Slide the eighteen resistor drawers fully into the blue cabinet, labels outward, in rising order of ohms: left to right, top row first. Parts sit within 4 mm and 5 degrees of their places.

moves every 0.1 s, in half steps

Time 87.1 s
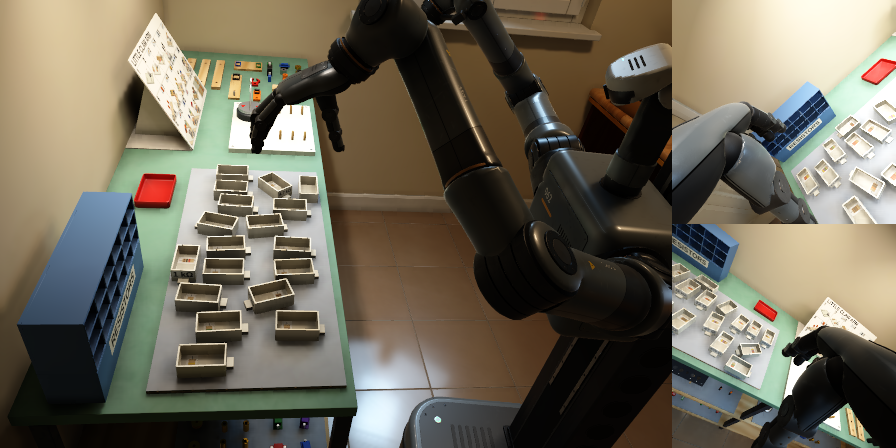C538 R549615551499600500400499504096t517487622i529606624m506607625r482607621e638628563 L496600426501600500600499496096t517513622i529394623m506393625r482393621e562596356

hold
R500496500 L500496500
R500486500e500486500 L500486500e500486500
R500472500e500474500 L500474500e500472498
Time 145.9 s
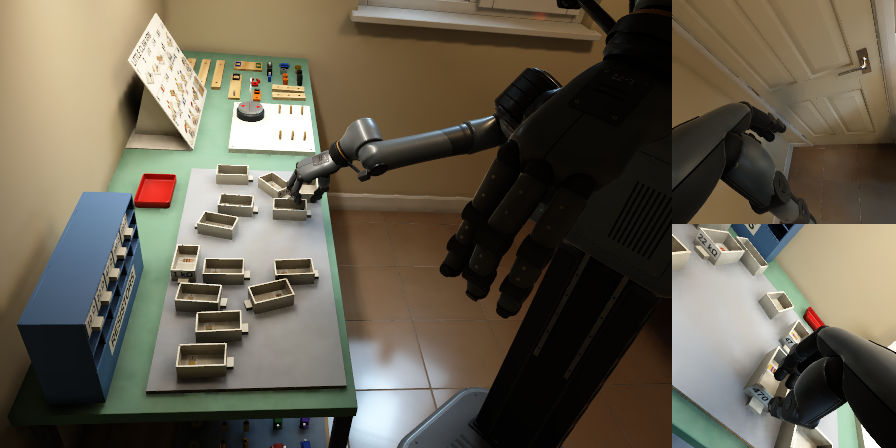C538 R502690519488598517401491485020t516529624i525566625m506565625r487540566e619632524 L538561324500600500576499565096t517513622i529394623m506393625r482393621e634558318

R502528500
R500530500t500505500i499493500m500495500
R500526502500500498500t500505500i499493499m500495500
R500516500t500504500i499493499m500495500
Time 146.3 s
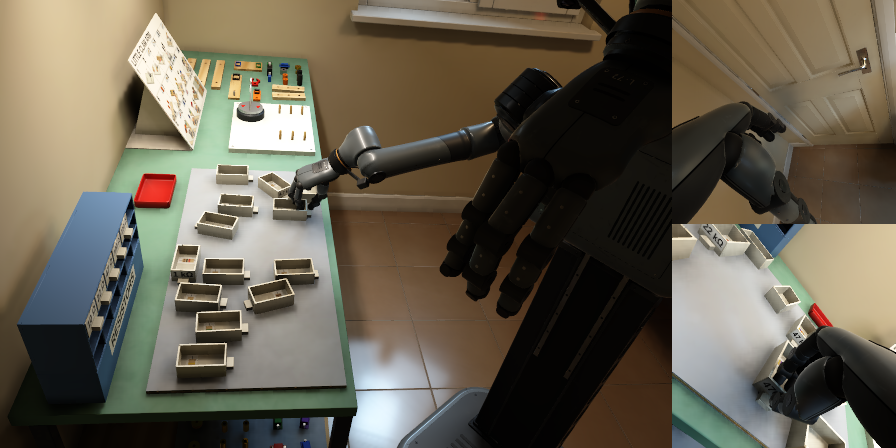C538 R502696519489598517401491485009t517534624i525559625m506560625r487540566e618634523 L538561324500600500576499565096t517513622i529394623m506393625r482393621e634558318

Rt500504500i499494500m500495500
Rt500505500m500495500
R500496498t500501499i500499499m500499499
R492478492t502514495i499492496m500495497r500500499
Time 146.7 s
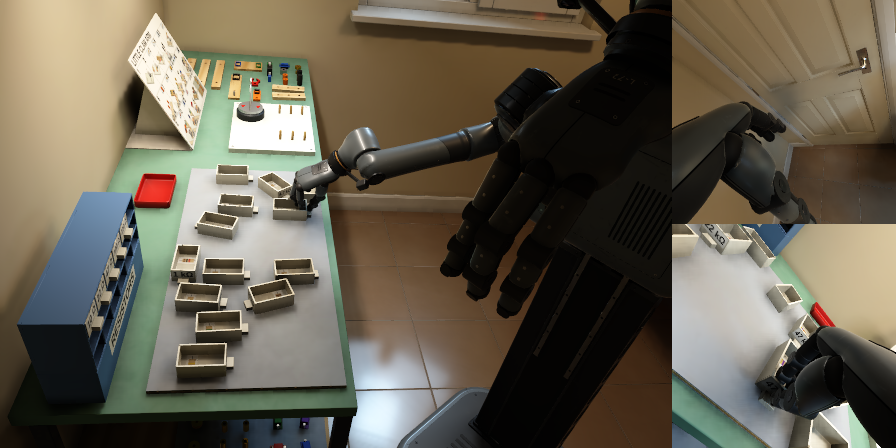C538 R502697519489598517401492485001t517537624i524554626m506554625r487540566e618635523 L538561324500600500576499565096t517513622i529394623m506393625r482393621e634558318

R482458482t504527487i499486493m500489493r500500497
R474438470t505535482i498481491m500484491
R463426461500498502500t505533483r500500497
R451436447500498504500r500500497
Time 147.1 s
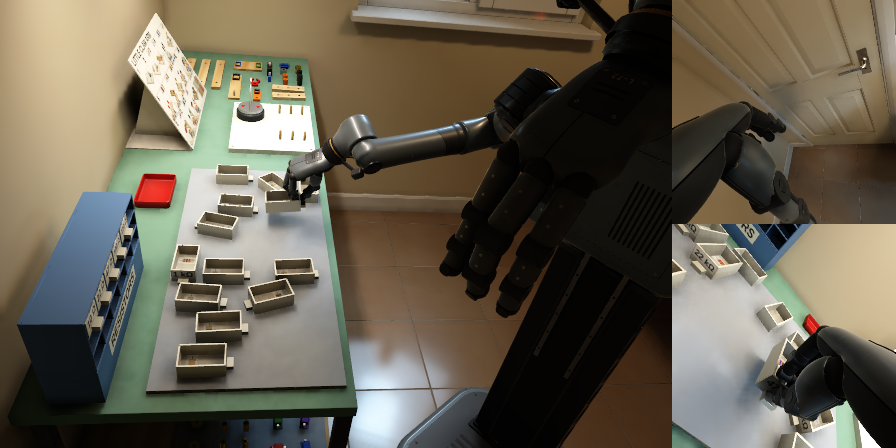C538 R498687514489598517401491485000t516540623i524553624m506553624r487540564e613633525 L538561324500600500576499565096t517513622i529394623m506393625r482393621e634558318

R441452433500498504500
R435464429500498504500t506532483r500500497
R433470429498498504500
R433470427498498504500i498481490r500500497
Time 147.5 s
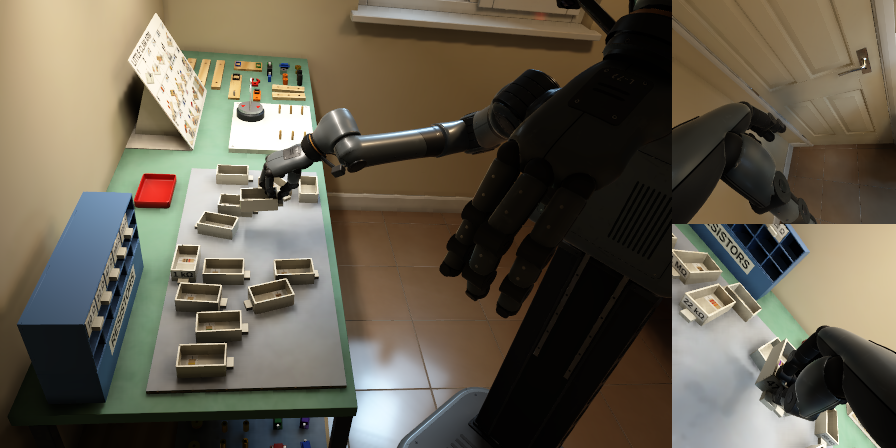C538 R484677500486598517402489484000t516540623i524553625m506553624r487541560e598638524 L538561324500600500576500565096t517513622i529394623m506393625r482393621e634558318

R435470427498498504500
R435468427500498506500
R435470427500498506500r500501498
R433470427e414502471
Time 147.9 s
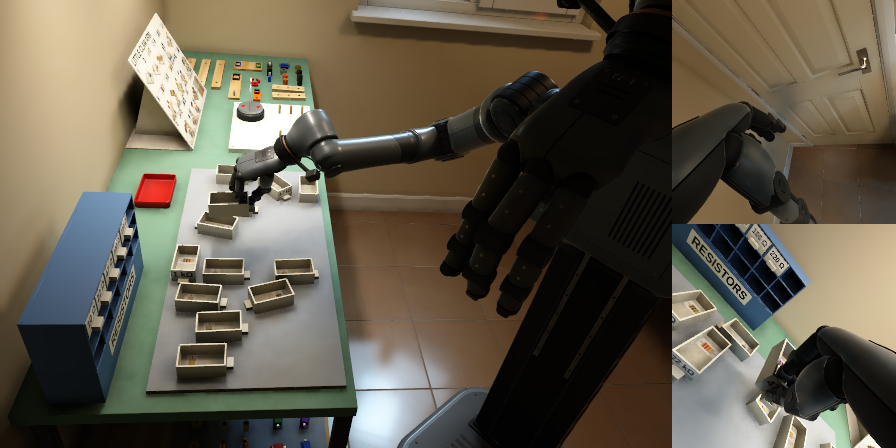C538 R470670484482597516403485482000t516540623i524553624m506553624r487540558e579642518 L538561324500600500576500565096t517513622i529394623m506393625r482393621e634558318

R433470427498498504500e415498467
R433468427498498506500r500502499e419498461
R435470429498498506500
R435470435
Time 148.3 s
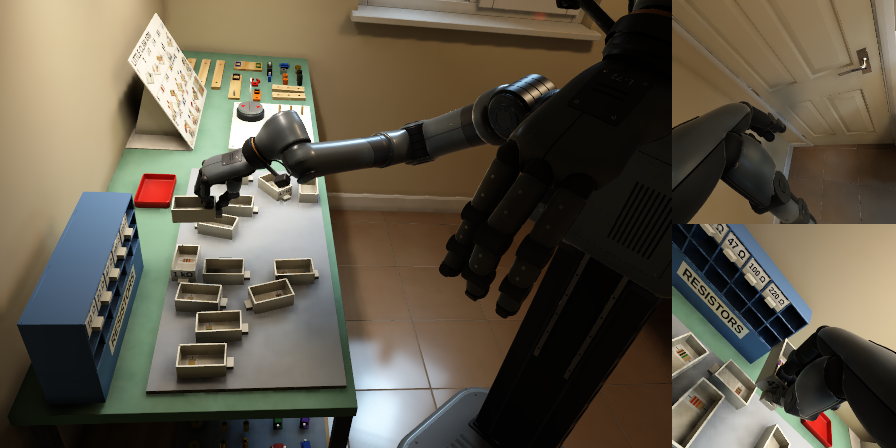C538 R453663466479597514403482481000t516540623i524553624m506553624r486543556e561641510 L538561324500600500576500565096t517513622i529394623m506393625r482393621e634558318

R439476443498498504500
R449484463
R462494483
R480498494
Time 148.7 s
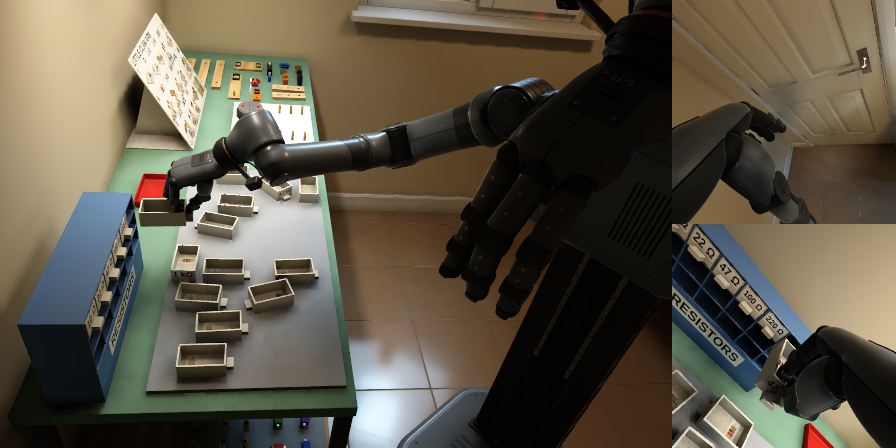C538 R441660458478597514404481481000t516540623i524553624m506553624r486543556e550639502 L538561324500600500576499565096t517513622i529394623m506393625r482393621e634558318

R494498500
R500500502500500502500
hold
hold
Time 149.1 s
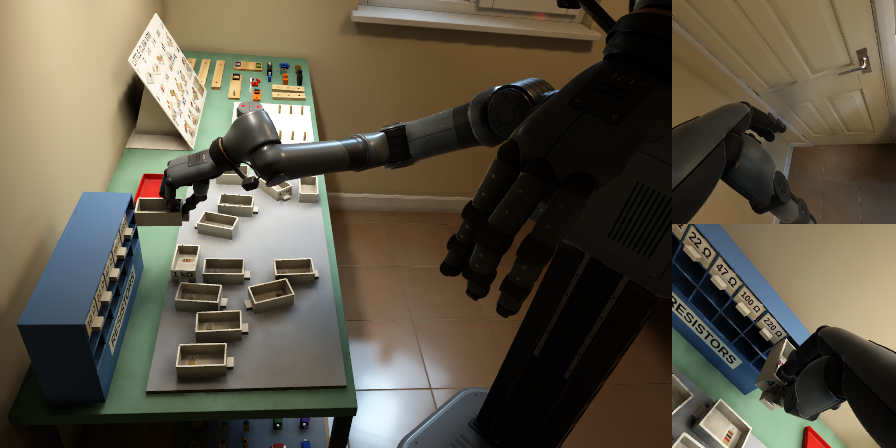C538 R440660458477596514404480481000t516540623i524553624m506553624r486543556e549639501 L538561324500600500576499565096t517513622i529394623m506393625r482393621e634558318

R502498498502508498500
R500498498506516496500
R494498496
R488500498
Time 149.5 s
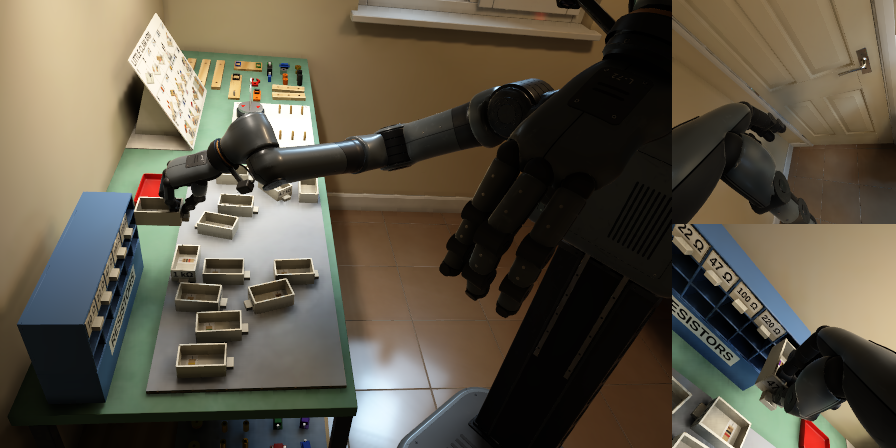C538 R440659457480596518402482487000t516540623i524553624m506553624r486543556e547639499 L538561324500600500576499565096t517513622i529394623m506393625r482393621e634558318

R486500498
R486500500
R486500500
R484498498
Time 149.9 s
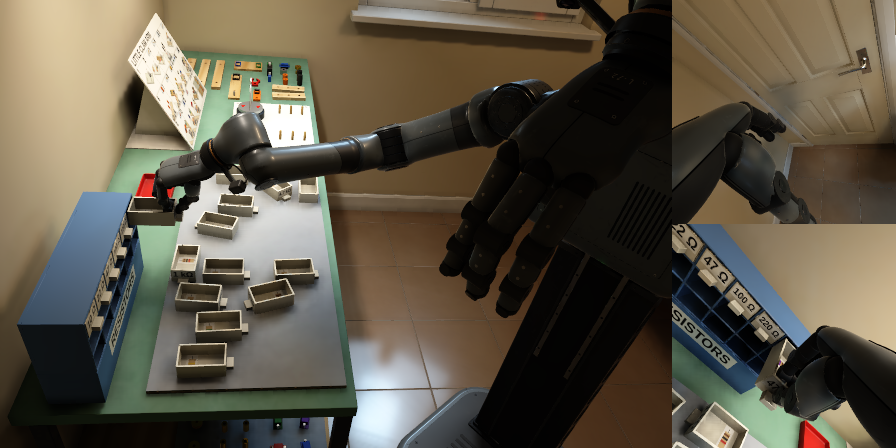C538 R437660457480596518402482487000t516540623i524553624m506553624r486543556e545638497 L538561324500600500576499565096t517513622i529394623m506393625r482393621e634558318

R478498496
R474498496500500502500
R474500496498500510500
R476500498498500518500
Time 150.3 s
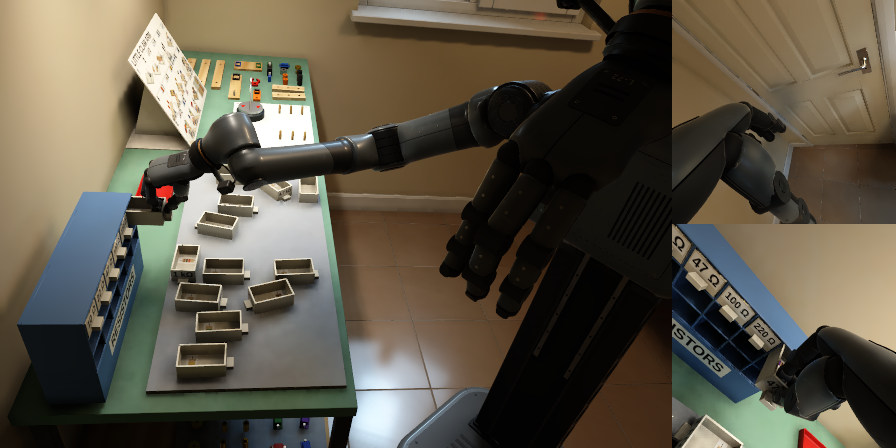C538 R432659457479596518403481487000t516540623i524553624m506553624r486543556e543637494 L538561324500600500576499565096t517513622i529394623m506393625r482393621e634558318

R486500500500500514500
hold
Rt507531483i498480490
hold
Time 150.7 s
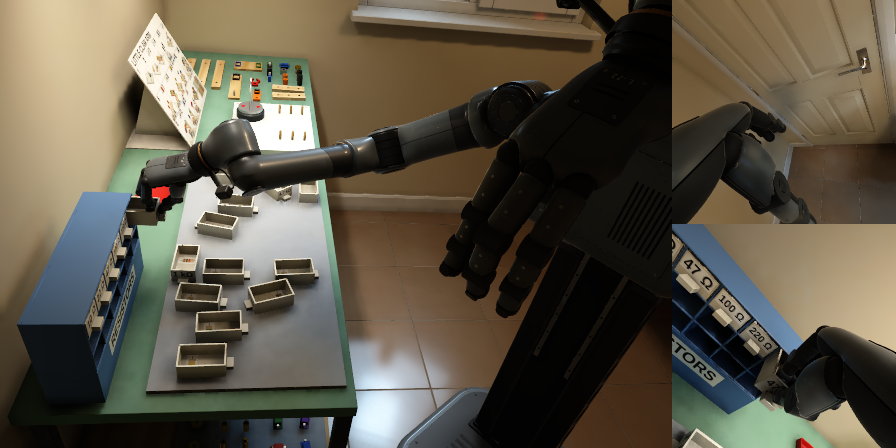C538 R429660457472594517404474487000t516540623i524553624m506554624r486543556e543638494 L538561324500600500576499565096t517513622i529394623m506393625r482393621e634558318

hold
hold
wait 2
R500498502
hold
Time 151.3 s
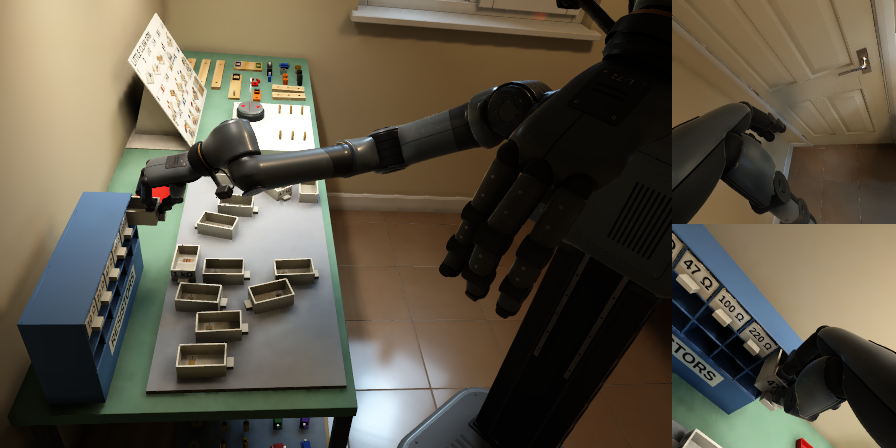C538 R429660457472594517404474487000t517540622i524553624m506554624r486543556e543638494 L538561324500600500576499565096t517513622i529394623m506393625r482393621e634558318

hold
hold
R502494500496508514500t503516494i499489496m500492496
R502490498492516528500t501500500i500499500m500499500
R504486498491518534500t500499500i500501500m500501500
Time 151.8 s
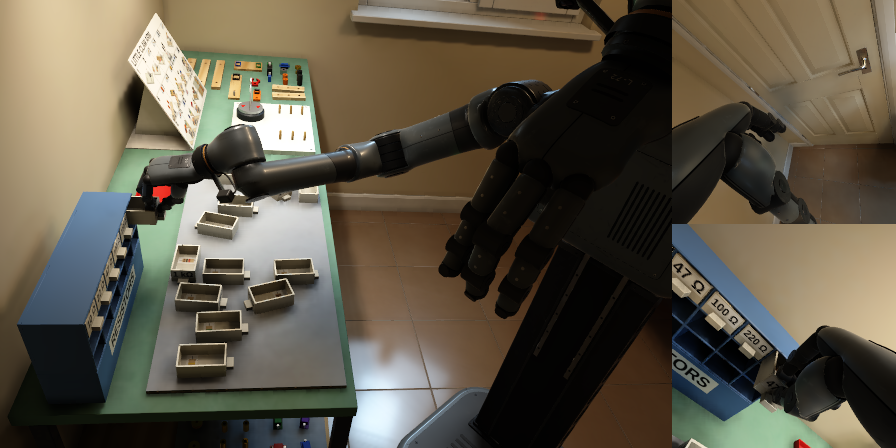C538 R429659457464592517407464493000t516539623i524554625m506555625r486543556e546641494 L538561324500600500576499565096t517513622i529394623m506393625r482393621e634558318

R506480498493518534500t501499500i500502500
R510478500493520534500t500500499i500502499m500501498
R516480500493520534500t500499499i500503499m500501498e530528491
R530494499493518534500t500494500i501508500m500507500r500498504
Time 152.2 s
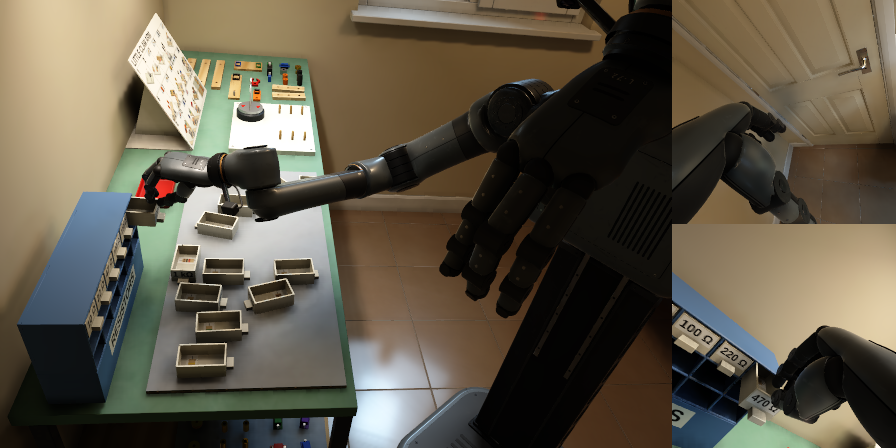C538 R430654456446583517417445507001t517538623i524555624m506556624r486543556e552648492 L538561324500600500576499565096t517513622i529394623m506393625r482393621e634558318

R542510501495518532500r500499505
R548532503494514526500t500495501r500499505
R548552503496512520500r500499506
R530562503498506510500r500499505
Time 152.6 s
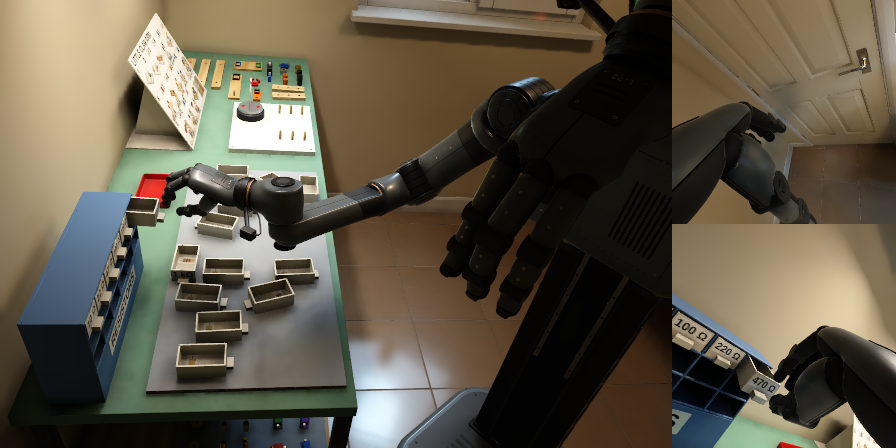C538 R440659456431569521433428519015t516531623i525563625m506563624r487541562e563655491 L538561324500600500576499565096t517513622i529394623m506393625r482393621e634558318

R504558500r500499504
R472536496500500500500r500499503
R450512495
R440500495r500500501
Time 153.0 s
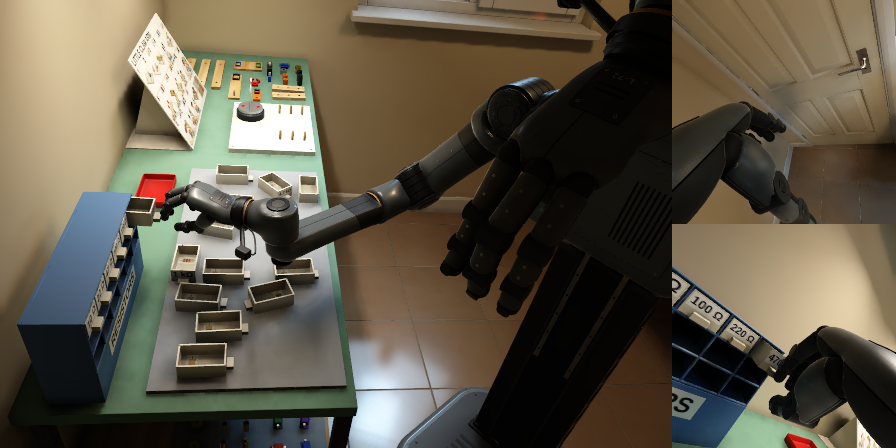C538 R435667456430568521434427519016t516531623i525563625m506563624r487540567e561655488 L538561324500600500576500565096t517513622i529394623m506393625r482393621e634558318

R442498497
R458498497e464484485
R476498498
R490498500
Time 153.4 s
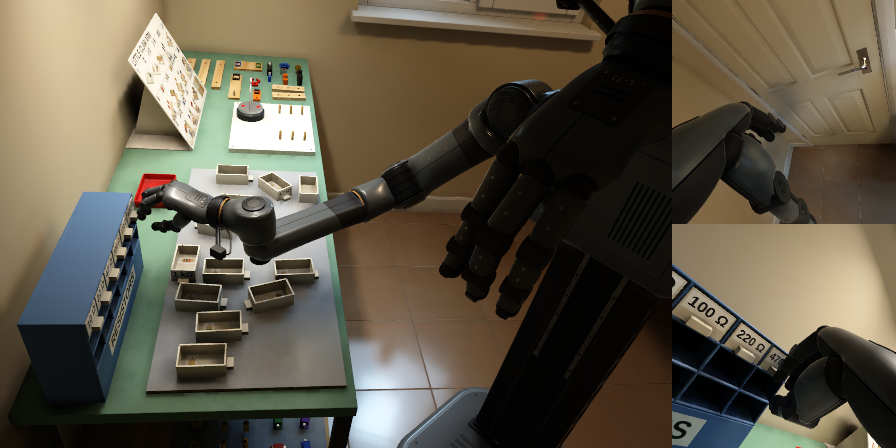C538 R426667455430568522434427519015t516531623i525561624m506563624r487540567e553652484 L538561324500600500576499565096t517513622i529394623m506393625r482393621e634558318

hold
Ri500503501
Ri500504501
R502500500t500498500i501507501m500502500
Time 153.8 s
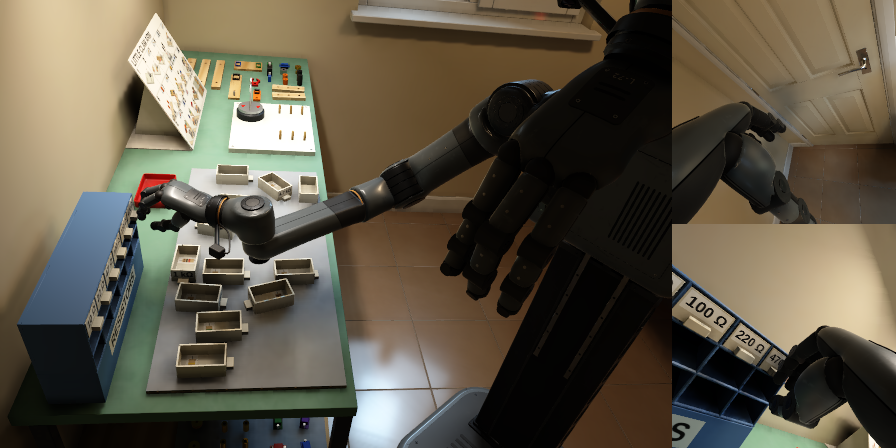C538 R426667455430568522434427519014t516531623i525560624m506563624r487540567e553652484 L538561324500600500576499565096t517513622i529394623m506393625r482393621e634558318

R518500502498502498500i501508501
R534502501496506496500i501508501
R534504501492516492500i500501500
R526504502488524488500i500498500
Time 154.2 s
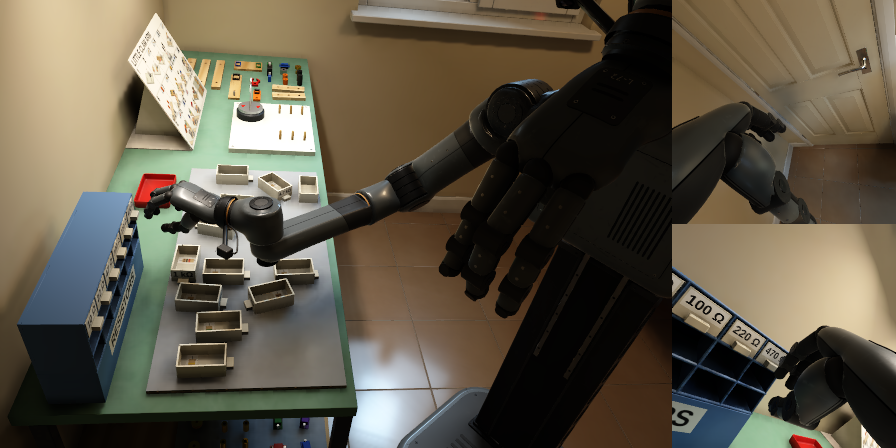C538 R431667456434571523433430526021t516529623i525568625m506565624r487540567e557655484 L538561324500600500576499565096t517513622i529394623m506393625r482393621e634558318

R520506500486528486500
R516512498484528486500i500498500
R514516496484530488500
R512518498482530490500
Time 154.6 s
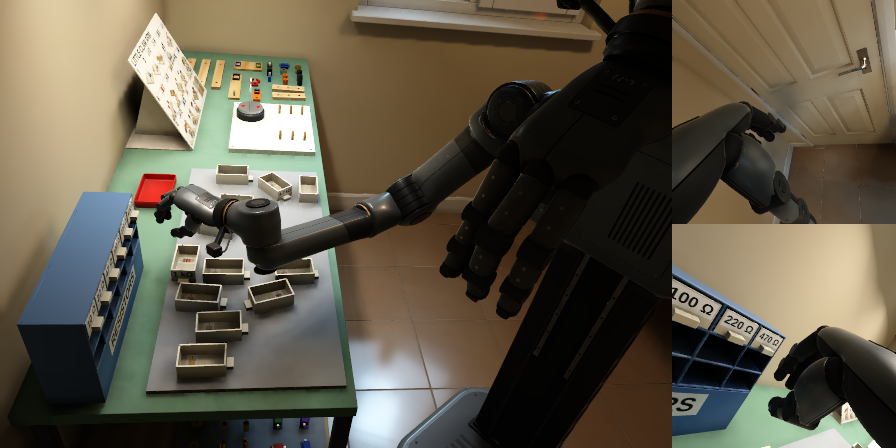C538 R435670456446580526435440547019t516529623i525565625m506565624r487540567e556657474 L538561324500600500576499565096t517513622i529394623m506393625r482393621e634558318

R508520498482528490500
R506520498482528490500
R504522498482528492500
R502522496480528494500
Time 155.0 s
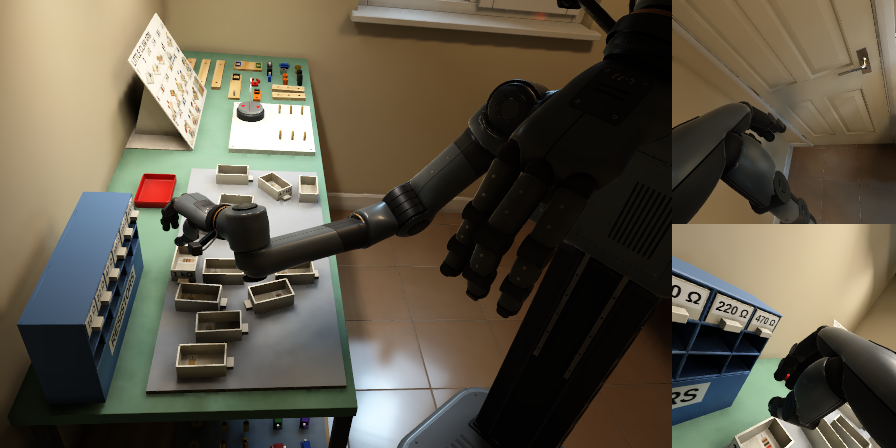C538 R437675455456587525444452568019t516529623i525565625m506565624r487540567e553656464 L538561324500600500576500565096t517513622i529394623m506393625r482393621e634558318

R500522498480528494500
R500522498480528496500
R502522498480530498500
R502522498480528498500
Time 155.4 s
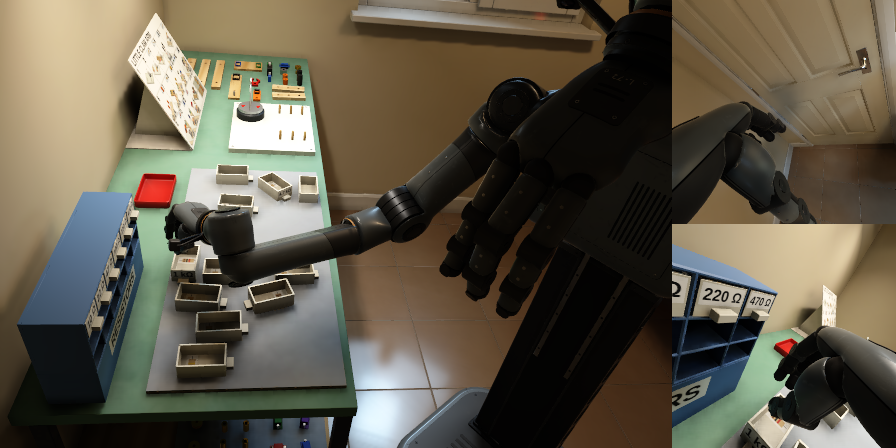C538 R437680455464591519460466585019t516529623i525565625m506565624r487540567e549652456 L538561324500600500576499565096t517513622i529394623m506393625r482393621e634558318

R502522496480528500500
R504522496480528502500
R504522496480528502500
R504524496480526502500
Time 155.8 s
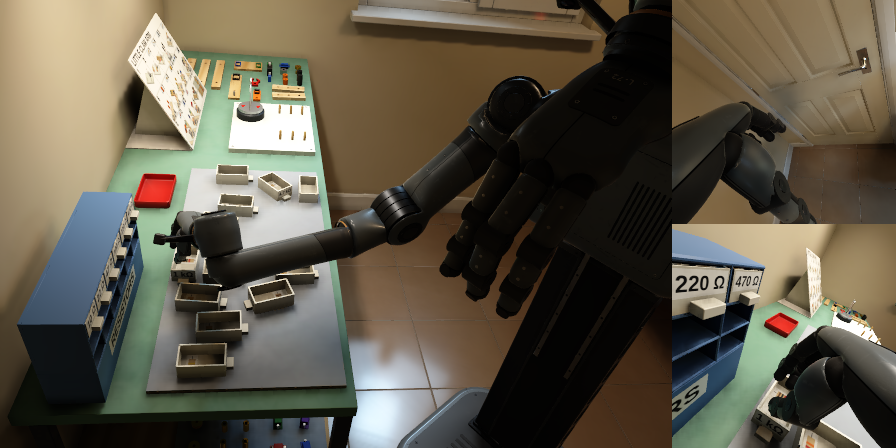C538 R438685454466593513477478595019t516529623i525565625m506565624r487540567e545649450 L538561324500600500576499565096t517513622i529394623m506393625r482393621e634558318

R504524494484520502500
R506524492490512502500
R504516494496506502500
hold
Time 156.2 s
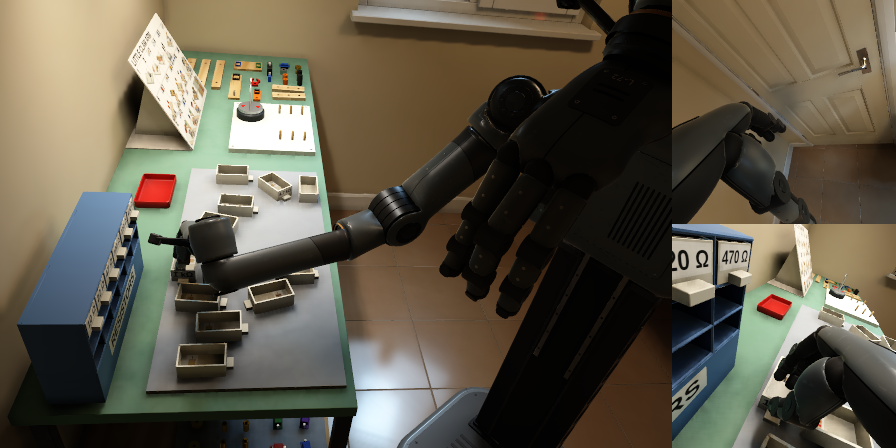C538 R439690452465593508490488599019t516529623i525565625m506565624r487540567e544647447 L538561324500600500576499565096t517513622i529394623m506393625r482393621e634558318

hold
hold
R502516500t501504500i499494500m500495500
R502532500
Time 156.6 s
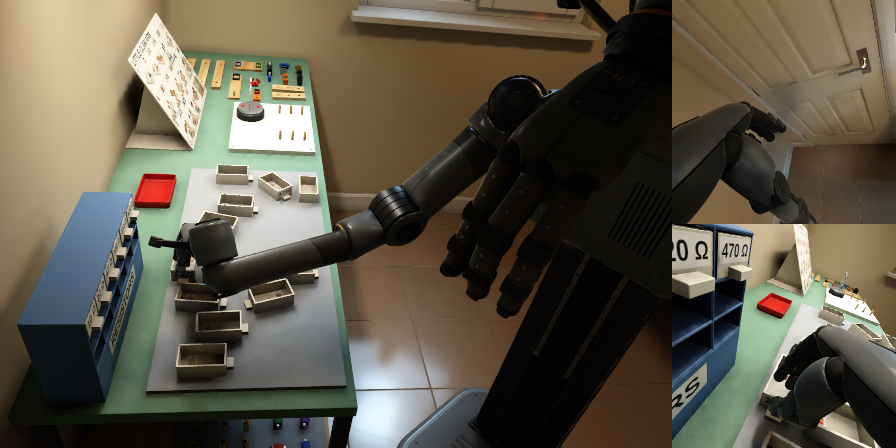C538 R439692452465593508490487599016t517531623i525563625m506563625r487540567e544647447 L538561324500600500576499565096t517513622i529394623m506393625r482393621e634558318

R502534500i499494500m500495500
R500526500t500503500i499494499m500495500
R500516500t500503500i499494500m500495500
Rt500503500i499494500m500495500
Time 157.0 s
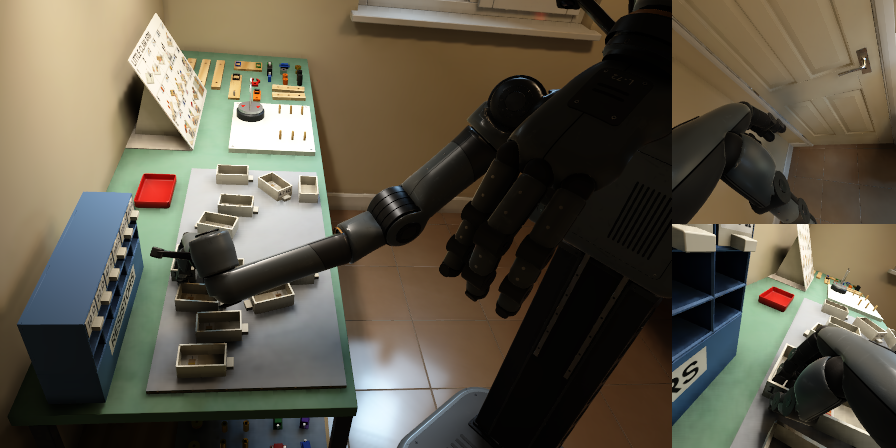C538 R439697452465593508490487599005t517535623i524555625m506556625r487540567e544647447 L538561324500600500576499565096t517513622i529394623m506393625r482393621e634558318

Rt500504500i500495500m500495500
R502494500t500504500m500495500
R502474498t499500500m500499500
R502450496500498500500t501513496i499492497m500495497r500500498
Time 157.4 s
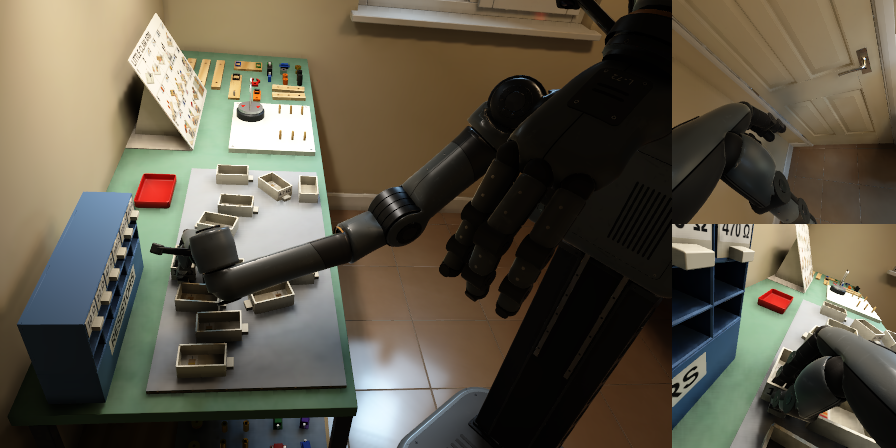C538 R439695452465593508490487599001t517536624i524553625m506553625r487540567e545647447 L538561324500600500576499565096t517513622i529394623m506393625r482393621e634558318

R502434490500488500500t503526488i499485493m500489492r500500497
R504434482502480500500t505535482i498481491m500484490
R507450470502472500500r500500497
R509472456502466500500i498480491r500500497
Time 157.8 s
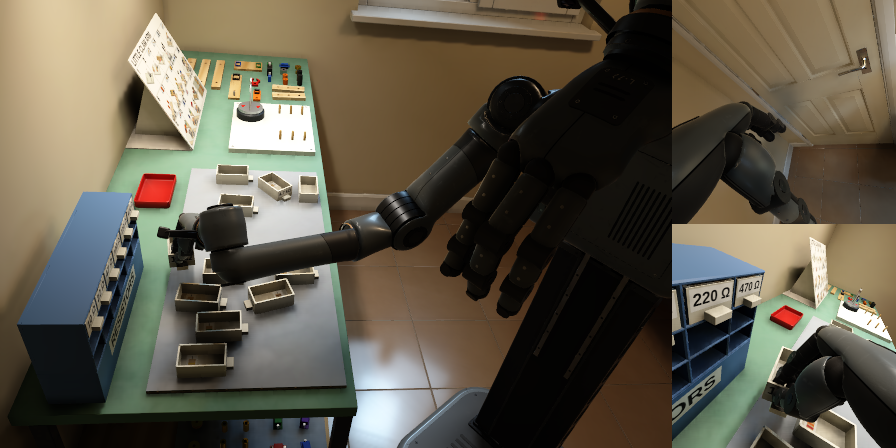C538 R440681446464593503473487596000t516539623i524552625m506552624r487540563e548651448 L538561324500600500576499565096t517513622i529394623m506393625r482393621e634558318

R511484450502462502500t506532483i498479490m500484491
R511486446502462502500r500500497e526520516
R511490446502462502500
R511488448502464502500
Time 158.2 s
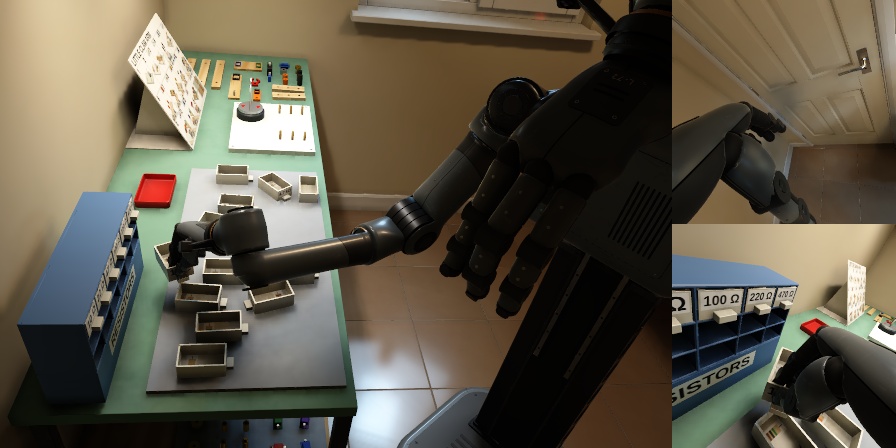C538 R442679434463593494448484584000t516539623i524552625m506552624r487540560e554655451 L538561324500600500576499565096t517513622i529394623m506393625r482393621e634558318

R511490448502464502500m500485491r500501497
R511488446502462502500
R511490448502462502500
R511488446500462502500
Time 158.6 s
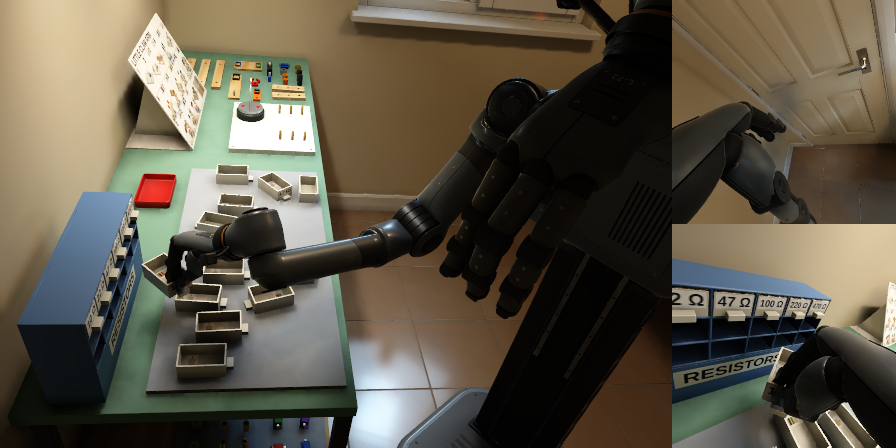C538 R445676424465593487429482568000t516539623i524552625m506552624r487541557e557657453 L538561324500600500576499565096t517513622i529394623m506393625r482393621e634558318

R511488448500462502500r500501499
R511486446500464502500
R509488446500464502500
R509488448500462502500
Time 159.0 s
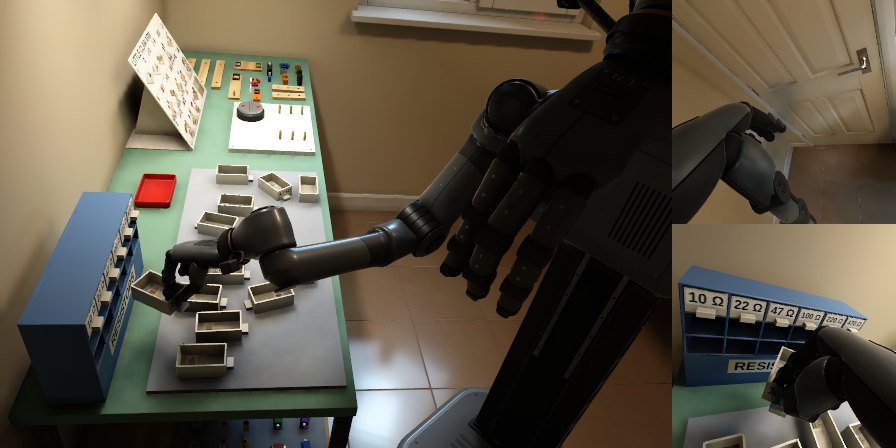C538 R447674411468592478413481546000t516539622i524552625m506552624r486542556e559658454 L538561324500600500576499565096t517513622i529394623m506393625r482393621e634558318

R511488448500462504500
R511488448500462504500
R509488448500464502500
R509486446500464502500e484492512
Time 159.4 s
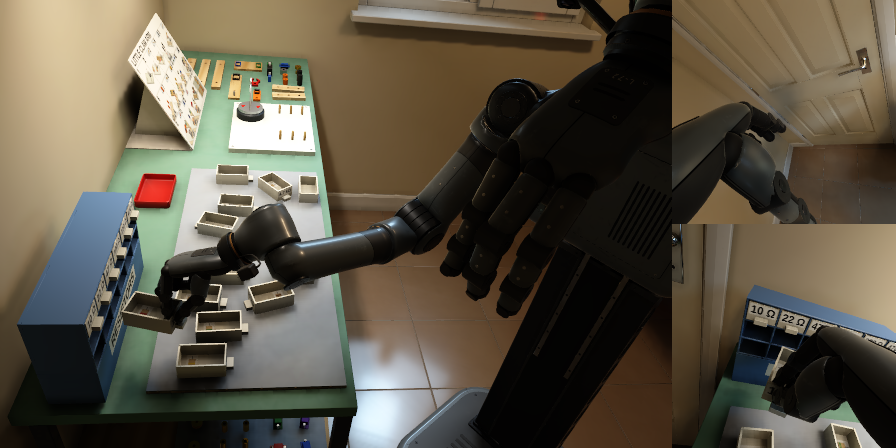C538 R450671398475592470404479517000t516539622i524552625m506552624r486542556e558658455 L538561324500600500576499565096t517513622i529394623m506393625r482393621e634558318

R507488446498462502500
R501490450498464502500
R485492462498474502500
R474494478500486500500
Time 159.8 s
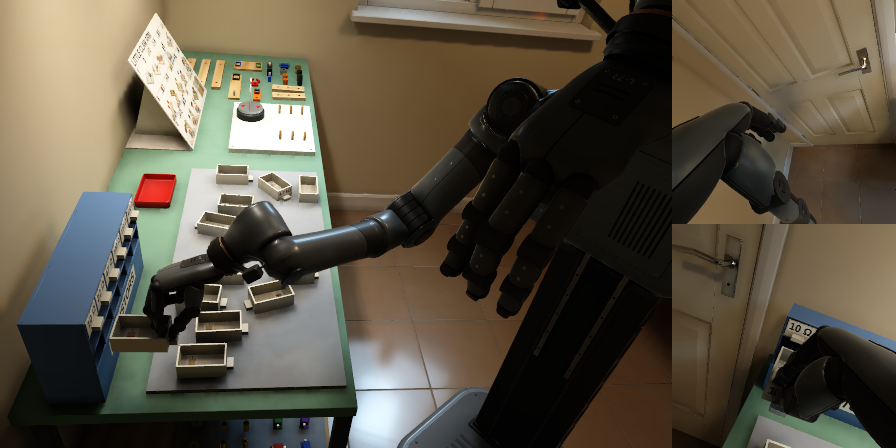C538 R448669388481591465403478495000t516539622i524552625m506552624r486542556e553656457 L538561324500600500576499565096t517513622i529394623m506393625r482393621e634558318

R480496490500494500500
hold
hold
hold
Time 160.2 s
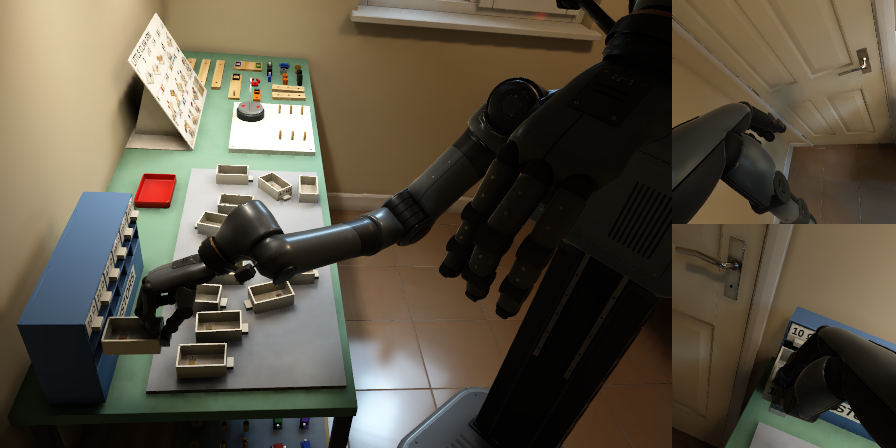C538 R447669388481592464403478493000t516539622i524552625m506552624r486542556e551654456 L538561324500600500576499565096t517513622i529394623m506393625r482393621e634558318

hold
hold
R500502498
hold
hold
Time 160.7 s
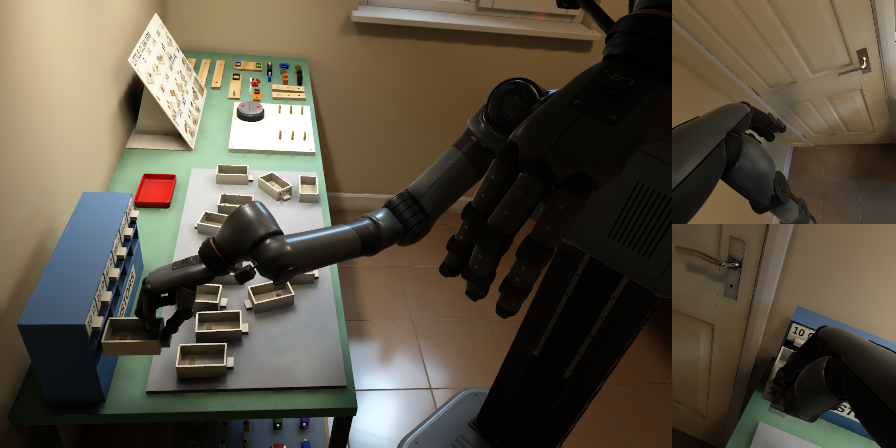C538 R447669387481592464403478494000t516539622i524552625m506552624r486542556e551654456 L538561324500600500576499565096t517513622i529394623m506393625r482393621e634558318

hold
R494494500500500496500
R488488500502502494500t507532483i498478489r500501500
R486490500502502496500
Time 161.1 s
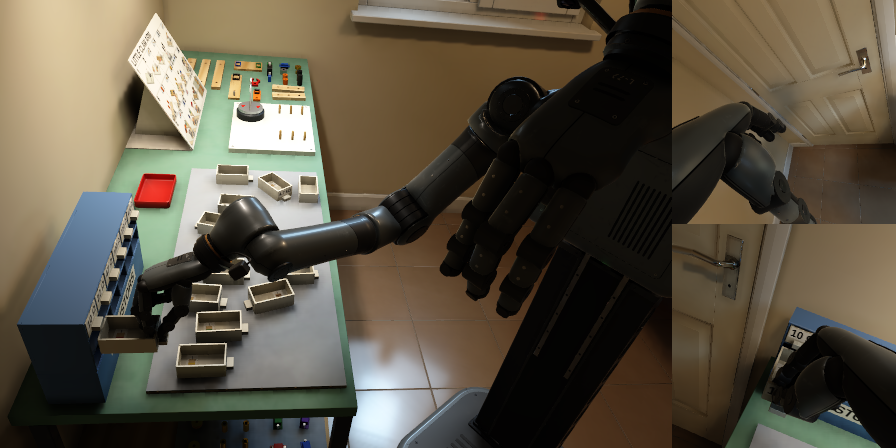C538 R445668387483592465402480494000t517539622i524552625m506552624r486543556e549652455 L538561324500600500576499565096t517513622i529394623m506393625r482393621e634558318

R488498498
R486498498
R482498500
R478498500
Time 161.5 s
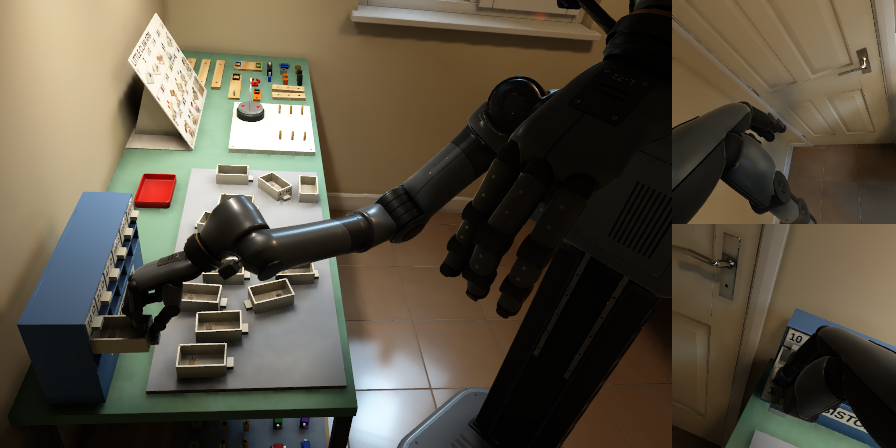C538 R441668387484592465402481494000t517539622i524552625m506552624r486543556e547650453 L538561324500600500576499565096t517513622i529394623m506393625r482393621e634558318

R474498498
R472500496500500510500
R476500496498500518500
R486500498498500514500
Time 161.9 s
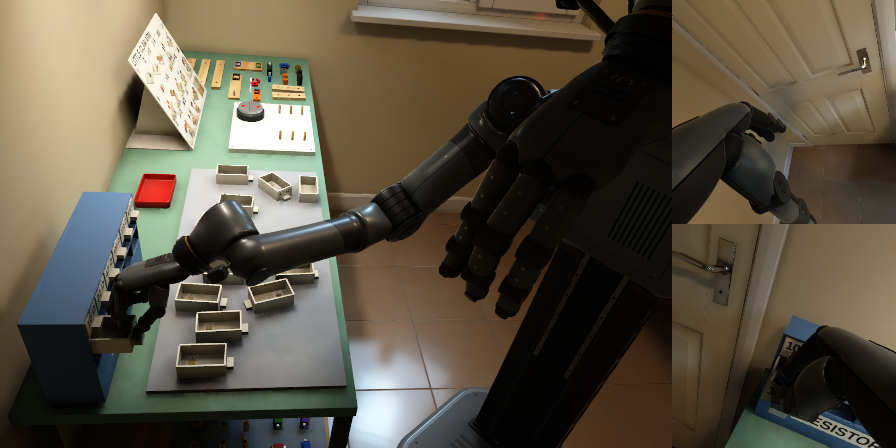C538 R436668387478591465403475494000t517539622i524552625m506552624r486543556e545648452 L538561324500600500576499565096t517513622i529394623m506393625r482393621e634558318

hold
hold
hold
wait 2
R500496502
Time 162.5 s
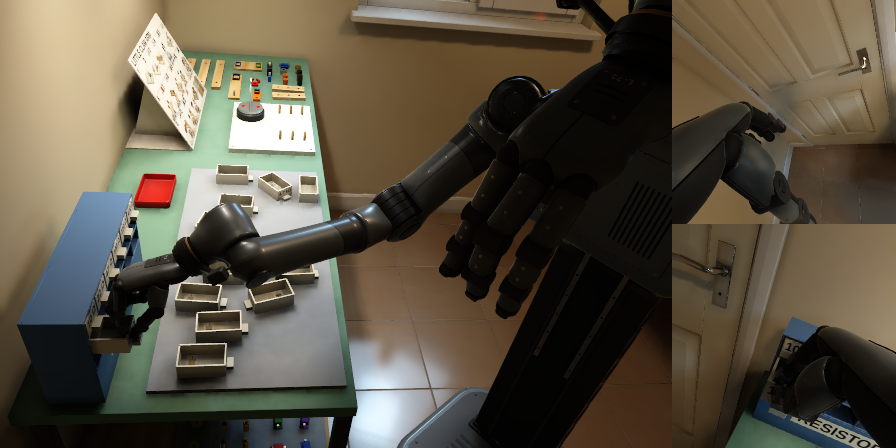C538 R435668387476590464404473494000t517539622i524552625m506552624r486543556e545649452 L538561324500600500576499565096t517513622i529394623m506393625r482393621e634558318

hold
hold
hold
R500500500506504514500t503517494i499488495m500492496
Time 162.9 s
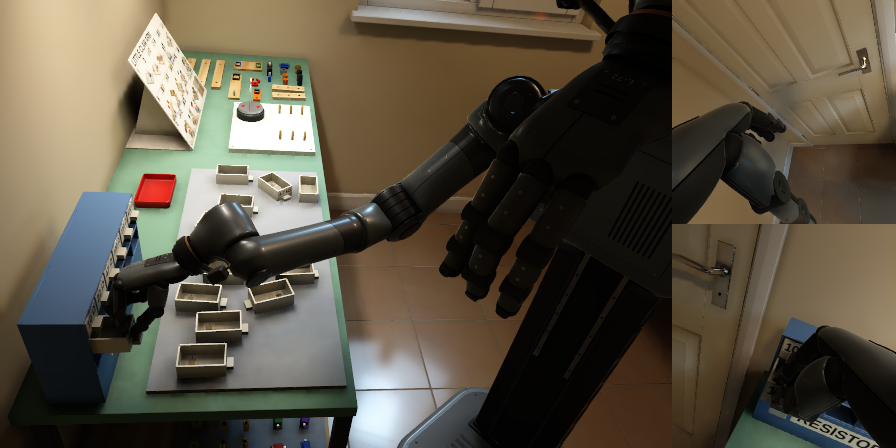C538 R435668387476590464404473494000t517539622i524552625m506552624r486543556e545649452 L538561324500600500576499565096t517513622i529394623m506393625r482393621e634558318

R500502500514508528500t500501500i500499500m500499500
R504492498517510534500t500499500i500501500m500501500
R506482498517510536500t500499499i500501499m500501499
R512478498515510536500t500499499i500503500m500501499
